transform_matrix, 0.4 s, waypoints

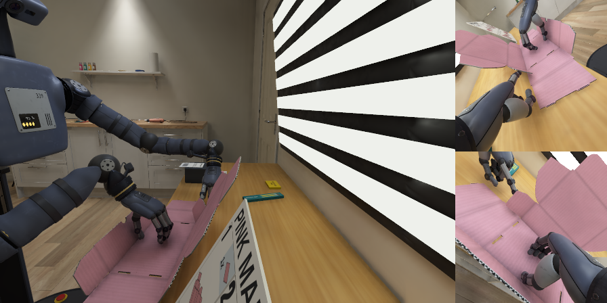R 453 -75 17, 0 -3 -100, 100 4 0, 40, tips 14 18 124, 20 71 124, 4 76 125, -12 77 122, -27 79 109. L 590 153 8, -1 -5 -100, 4 100 -5, 3, tips 32 -77 95, 28 -150 87, 5 -40 64, -10 -38 59, -22 -38 57. Base. Camera 653 -605 376, 1 98 -22, 100 -1 2
right matrix: -0.045 0.999 -0.002 0.453 0.999 0.045 -0.027 -0.075 -0.027 -0.003 -1.000 0.017; gripper: 0.040; thumb: 0.014 0.018 0.124; index: 0.020 0.071 0.124; middle: 0.004 0.076 0.125; ring: -0.012 0.077 0.122; little: -0.027 0.079 0.109
left matrix: -0.999 0.040 -0.006 0.590 0.040 0.998 -0.048 0.153 0.004 -0.049 -0.999 0.008; gripper: 0.003; thumb: 0.032 -0.077 0.095; index: 0.028 -0.150 0.087; middle: 0.005 -0.040 0.064; ring: -0.010 -0.038 0.059; little: -0.022 -0.038 0.057
base: 0.000 0.000 0.000

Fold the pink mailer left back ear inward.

right matrix: -0.044 0.999 -0.018 0.451 0.998 0.043 -0.040 -0.077 -0.039 -0.019 -0.999 0.003; gripper: 0.043; thumb: 0.015 0.018 0.124; index: 0.021 0.076 0.126; middle: 0.004 0.077 0.125
left matrix: -0.999 0.043 -0.010 0.561 0.043 0.998 -0.052 0.142 0.008 -0.052 -0.999 0.013; gripper: 0.000; thumb: 0.033 -0.077 0.095; index: 0.028 -0.141 0.099; middle: 0.005 -0.040 0.065; ring: -0.010 -0.037 0.058; little: -0.021 -0.038 0.057
